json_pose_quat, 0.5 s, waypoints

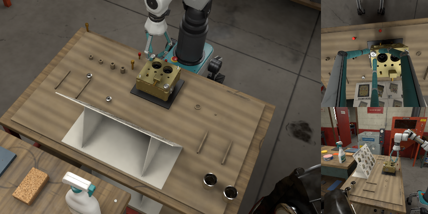R 559 56 135, -1 0 -100, 50 87 -1, 32, tips 0 -23 200, 19 11 199, -19 12 199. Base. Camera 1451 535 1250, -51 -24 -83, -51 86 7
{"arm": {"position": [0.559, 0.056, 0.135], "rotation": [0.003, -0.257, -0.966, 0.002], "gripper": 0.032, "thumb": [0.000, -0.023, 0.200], "index": [0.019, 0.011, 0.199], "middle": [-0.019, 0.012, 0.199]}, "base": [0.000, 0.000, 0.000]}

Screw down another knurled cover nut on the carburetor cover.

{"arm": {"position": [0.561, 0.054, 0.139], "rotation": [0.000, -0.222, -0.975, -0.001], "gripper": 0.035, "thumb": [0.000, -0.024, 0.200], "index": [0.021, 0.011, 0.200], "middle": [-0.020, 0.012, 0.200]}}
